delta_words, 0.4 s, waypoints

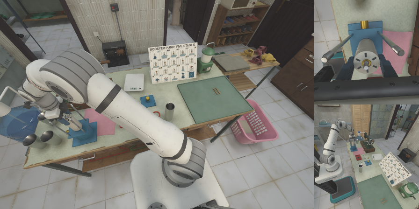R -484 587 330, 0 100 0, -25 0 97, 52. Base. Camera 801, 0 81 58, 100 0 0

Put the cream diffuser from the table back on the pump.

R right 0 tipaway 0 open 14 B501500500
